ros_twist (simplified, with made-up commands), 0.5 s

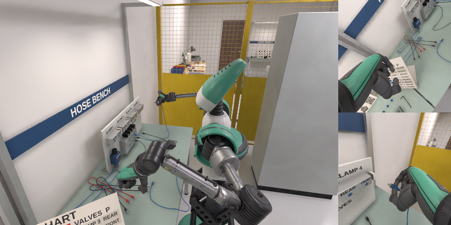R 495 -550 291, 63 -9 -77, 26 -91 31, 0, tips 18 36 105, 19 56 107, 6 45 63, -10 43 56, -22 42 51. L 290 482 380, 0 0 -100, -91 42 0, 10, tips 17 -29 107, 18 -65 108, 6 -44 74, -10 -40 66, -21 -39 60. Base. Camera 77 950 886, 18 -90 -40, -98 -20 -1

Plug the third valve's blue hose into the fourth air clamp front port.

right_twist: {linear: {x: 0.127, y: 0.008, z: -0.109}, angular: {x: 0.59, y: 0.28, z: -0.60}}
right_gripper: {position: 0.000}
right_thumb: {thumb_x: 0.000, thumb_y: 0.000, thumb_z: 0.000}
right_index: {index_x: 0.000, index_y: 0.000, index_z: 0.000}
right_middle: {middle_x: 0.000, middle_y: 0.000, middle_z: 0.000}
right_ring: {ring_x: 0.000, ring_y: 0.000, ring_z: 0.000}
right_little: {little_x: 0.000, little_y: 0.000, little_z: 0.000}
left_twist: {linear: {x: 0.000, y: 0.000, z: 0.000}, angular: {x: 0.00, y: 0.00, z: 0.00}}
left_gripper: {position: 0.010}
left_thumb: {thumb_x: 0.000, thumb_y: 0.000, thumb_z: 0.000}
left_index: {index_x: 0.000, index_y: 0.000, index_z: 0.000}
left_middle: {middle_x: 0.000, middle_y: 0.000, middle_z: 0.000}
left_ring: {ring_x: 0.000, ring_y: 0.000, ring_z: 0.000}
left_little: {little_x: 0.000, little_y: 0.000, little_z: 0.000}
cmd_vel: {linear: {x: 0.000, y: 0.000}, angular: {z: 0.000}}
